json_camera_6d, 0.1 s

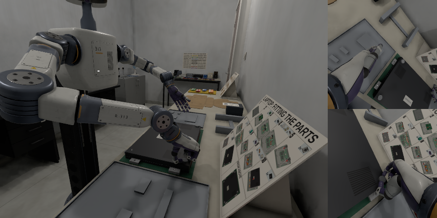R 78 198 586, 0 95 31, 94 -10 32, 9, tips 18 30 107, 18 63 108, 7 45 63, -10 43 56, -22 42 51. L 98 -30 1003, 0 74 -67, -68 -49 -54, 30, tips 56 -104 74, 27 -143 97, 4 -154 102, -18 -145 97, -40 -123 85. Base. Camera 380, 3 -95 -30
{"right": {"position": [0.078, 0.198, 0.586], "rotation": [-0.339, -0.292, 0.894, 0.941, -0.104, 0.322], "gripper": 0.009, "thumb": [0.018, 0.030, 0.107], "index": [0.018, 0.063, 0.108], "middle": [0.007, 0.045, 0.063], "ring": [-0.010, 0.043, 0.056], "little": [-0.022, 0.042, 0.051]}, "left": {"position": [0.098, -0.030, 1.003], "rotation": [0.731, -0.459, -0.506, -0.683, -0.493, -0.539], "gripper": 0.030, "thumb": [0.056, -0.104, 0.074], "index": [0.027, -0.143, 0.097], "middle": [0.004, -0.154, 0.102], "ring": [-0.018, -0.145, 0.097], "little": [-0.040, -0.123, 0.085]}, "base": [0.000, 0.000, 0.000]}

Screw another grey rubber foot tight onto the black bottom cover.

{"right": {"position": [0.078, 0.199, 0.586], "rotation": [-0.328, -0.293, 0.898, 0.945, -0.100, 0.313], "gripper": 0.000, "thumb": [0.022, 0.041, 0.102], "index": [0.020, 0.052, 0.103], "middle": [0.007, 0.045, 0.063], "ring": [-0.011, 0.042, 0.056], "little": [-0.021, 0.042, 0.051]}, "left": {"position": [0.098, -0.030, 1.003], "rotation": [0.731, -0.458, -0.506, -0.682, -0.493, -0.540], "gripper": 0.029, "thumb": [0.057, -0.104, 0.074], "index": [0.027, -0.143, 0.097], "middle": [0.004, -0.153, 0.103], "ring": [-0.018, -0.145, 0.098], "little": [-0.040, -0.122, 0.085]}, "base": [0.000, 0.000, 0.000]}
